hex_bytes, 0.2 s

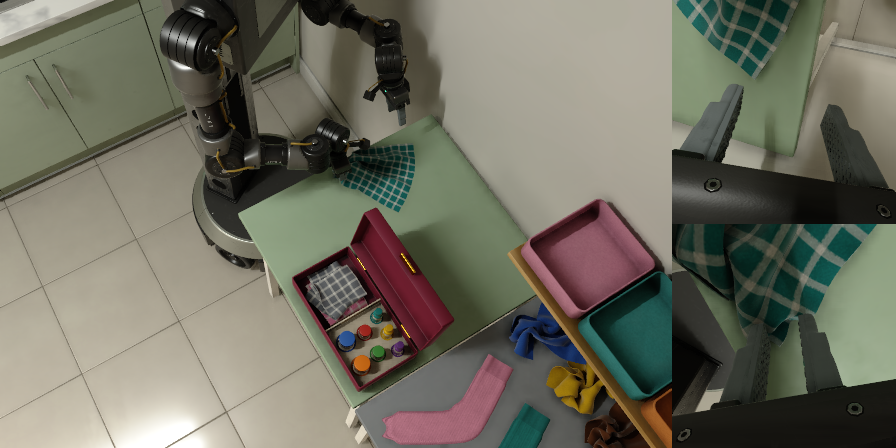R 71 1713 921, 14 99 -1, 36 -6 -93, 23. L 237 1648 1085, 20 95 -22, -39 28 88, 60. Base. Camera 1753, 3 91 40, 100 -3 0

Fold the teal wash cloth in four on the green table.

81880E7C48058017C8B797FF7E28227C07F7761755800800800
